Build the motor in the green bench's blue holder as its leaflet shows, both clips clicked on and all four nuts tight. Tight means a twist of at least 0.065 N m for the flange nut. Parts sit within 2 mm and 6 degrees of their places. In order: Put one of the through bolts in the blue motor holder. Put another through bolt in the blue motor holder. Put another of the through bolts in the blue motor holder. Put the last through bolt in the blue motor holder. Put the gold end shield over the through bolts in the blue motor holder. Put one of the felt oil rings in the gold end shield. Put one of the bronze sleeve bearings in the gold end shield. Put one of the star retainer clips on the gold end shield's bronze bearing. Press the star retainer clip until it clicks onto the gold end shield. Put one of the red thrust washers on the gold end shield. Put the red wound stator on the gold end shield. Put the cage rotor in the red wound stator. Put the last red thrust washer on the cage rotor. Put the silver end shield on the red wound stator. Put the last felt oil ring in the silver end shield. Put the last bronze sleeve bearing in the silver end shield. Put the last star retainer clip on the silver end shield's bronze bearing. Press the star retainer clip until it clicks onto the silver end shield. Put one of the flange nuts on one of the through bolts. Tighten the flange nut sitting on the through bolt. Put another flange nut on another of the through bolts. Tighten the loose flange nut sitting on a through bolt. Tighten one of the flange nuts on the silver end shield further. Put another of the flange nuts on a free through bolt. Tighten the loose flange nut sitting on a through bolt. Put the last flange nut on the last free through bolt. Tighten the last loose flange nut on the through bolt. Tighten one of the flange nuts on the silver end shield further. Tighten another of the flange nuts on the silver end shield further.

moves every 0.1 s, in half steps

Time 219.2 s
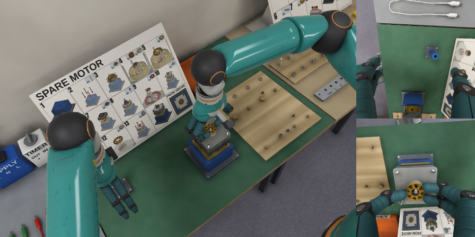C556 R510660347500600500418501443025t500477629i512519630m488520631e577611375 L450650307500600500444500583126t500576646i512426647m488426647e469609237

hold
R500502500
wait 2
Rt500502499i500499499m500498499
Rt500501500i500499500m500499500
Rt500499500i500501500m500501500
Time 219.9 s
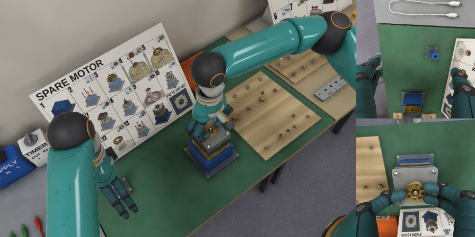C556 R510661347500600500418501443026t500477629i512519630m488520631e577612376 L450650307500600500444500583126t500576646i512426647m488426647e469609237

Rt500497500i500503500m500503500
hold
Rt500499500i500504500m500503500
hold
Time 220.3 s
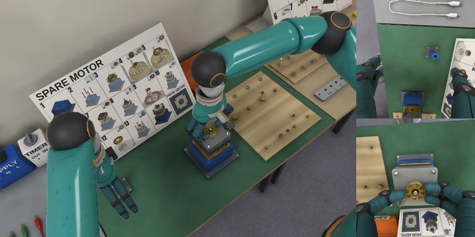C556 R510661347500600500418501443031t500474629i512522631m488523631e577612376 L450650307500600500444500583126t500576646i512426647m488426647e469609237

hold
R500496500e504490498
R500486500
R500472500
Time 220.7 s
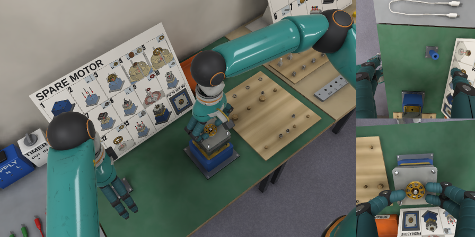C556 R510659347500600500418500443032t500475629i512524631m488524631e578610375 L450650307500600500444500583126t500576646i512426647m488426647e469609237

R500462500
R500466500
R500482500
hold
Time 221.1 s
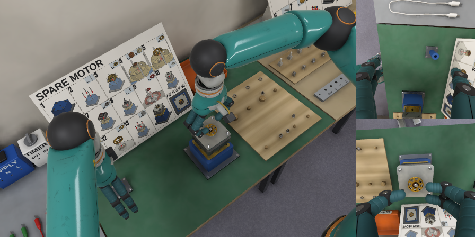C556 R510653347500600500418500443032t500475629i512524631m488524631e578607374 L450650307500600500444500583126t500576646i512426647m488426647e469609237

hold
R500506500t500505500i500497500m500496500
R501512501t500513500i500488500m500488500
R503514503499500501500i500488500
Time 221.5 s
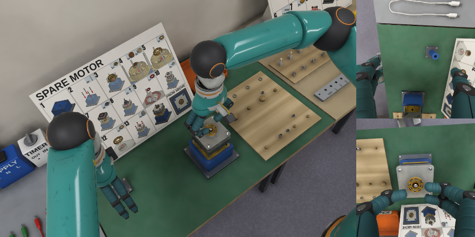C556 R510654347500600500418501443023t500480629i512521631m488520631e578608374 L450650307500600500444500583126t500576646i512426647m488426647e469609237

R501512501t500503498i500497498m500497498
R501508501t500497500i500498500m500497500
Rt500499500i500497500m500498500
R500508500t500502501
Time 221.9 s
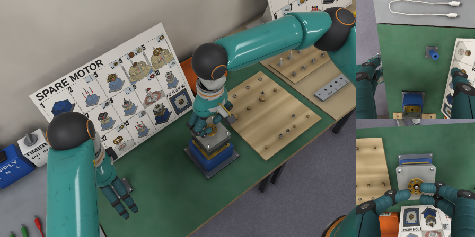C556 R510656347500600500418500443013t500483629i512514630m488513631e578609375 L450650307500600500444500583126t500576646i512426647m488426647e469609237

R500516500t500504500
R500520500t500507496i500495497m500494497
R500516500t500502500i500500501m500499500
R500512500t500503499i500497499m500497499
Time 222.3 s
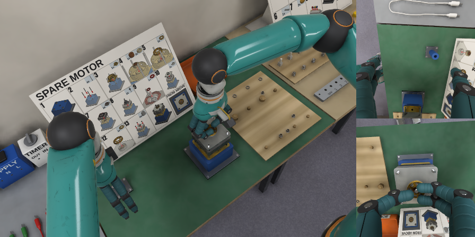C556 R510659347500600500418500443003t500489627i512510629m488509629e578611376 L450650307500600500444500583126t500576646i512426647m488426647e469609237

R500508500t500499502i500502501m500502501
R500508500t500499501m500502501
R500508500i500502501
Rt500498501i500502501
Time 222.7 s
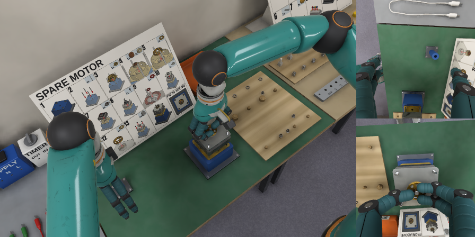C556 R510661347499600500418499443004t500489628i512510630m488510630e578611376 L450650307500600500444500583126t500576646i512426647m488426647e469609237

Rt500498502i500502502m500503502
Rt500497502i500503502
hold
Rm500504502
Rt500497502i500503502
Rt500497503i500503503
R500496500t500497503i500504503m500504503
R500486500t500493503i500507503m500507503
R500478500t500485501i500516500m500513500
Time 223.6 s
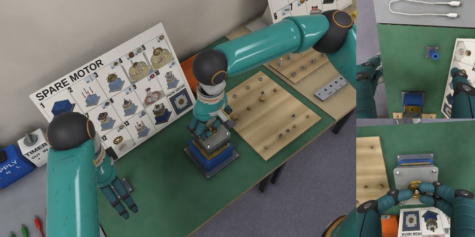C556 R510659347500600500418500443012t500485631i512514632m488514632e578611376 L450651307500600500444500583126t500576646i512426647m488426647e469609237

R500474500i500512499
R500474500t500492499e501480493
R500474500t500498499i500502499m500503499
R500484500
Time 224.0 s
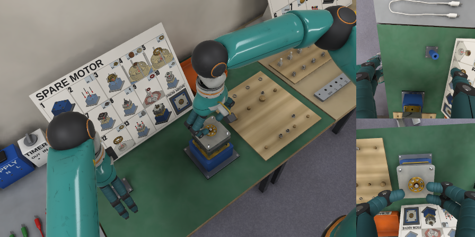C556 R510654347500600500418500443035t500473630i512525631m488525631e578607375 L450650307500600500444500583126t500576646i512426647m488426647e469609237

R500494500t500501499
hold
hold
R526504504500510500500t500504500i500496500m500497500
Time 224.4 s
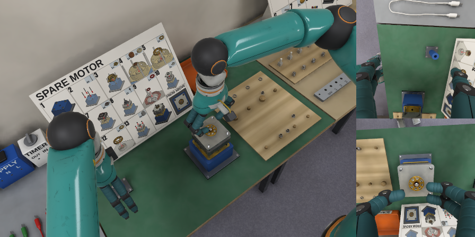C556 R510653347500600500418500443034t500474629i512525631m488525631e578607375 L450650307500600500444500583126t500576646i512426647m488426647e469609237

R556508510500524500500t500512500i500488500m500488500
R584512514500534500500t500502499i500498499m500498499
R599516516500540500500t500507496i500494497m500494497
R603530517500546500500t500501500i500495500m500495500
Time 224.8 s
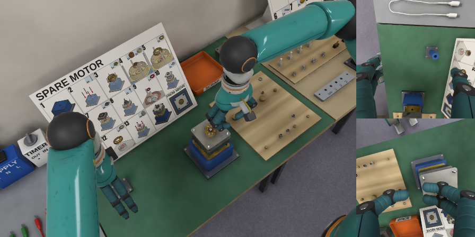C556 R526656350499600500407499463021t500481628i512519630m488519630e593607382 L450650307500600500444500583126t500576646i512426647m488426647e469609237

R600546517499548499500t500501501i500496501m500496501e598508531
R591564515499548499500t500501502i500497501m500497501e591514525
R584574514499548499500t500503501m500498501e580520518
R580580512499546499500t500501499i500498499m500499499
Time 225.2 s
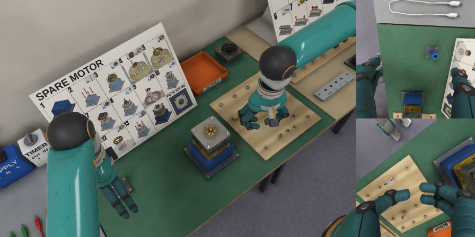C556 R546669354499600501400499499014t500483629i512514630m488514630e613610388 L450650307500600500444500583126t500576646i512426647m488426647e469609237

R577578513499544499500t500508496i500492497m500493497
R569566510499540499500t500502500i500499500m500499500
R554550508499532499500t500504499i500498499m500497499
R529528504500516500500t500498502i500503502m500502502
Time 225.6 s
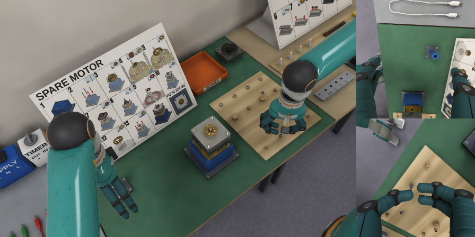C556 R561683356500600500404500528006t500488628i512511629m488511629e627615390 L450650307500600500444500583126t500576646i512426647m488426647e469609237

hold
R500500500
hold
R499500501500506500500
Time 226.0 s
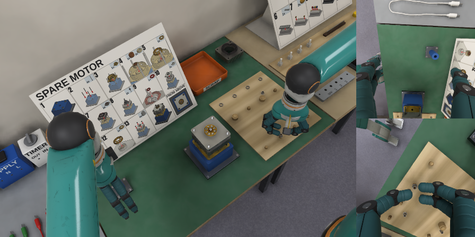C556 R562684356499600500405499530009t500486629i512513631m488512631e628616390 L450650307500600500444500583126t500576646i512426647m488426647e469609237

R499500504500540500500
R497500506500574497500
R497500506500588497500e496492499
R497500506500592500500
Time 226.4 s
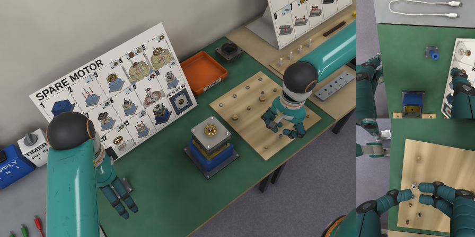C556 R562684357500600500433500575009t500486629i512513631m488512631e628615390 L450650307500600500444500583126t500576646i512426647m488426647e469609237

R497498506500592500500
R497498506500586500500
R497500503500554500500
R499500501500520500500
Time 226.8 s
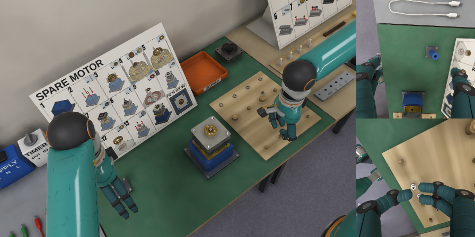C556 R561684358500600500478500597009t500486629i512513631m488512631e628615390 L450650307500600500444500583126t500576646i512426647m488426647e469609237

hold
hold
R501510496500500500500
R501520493500502500500
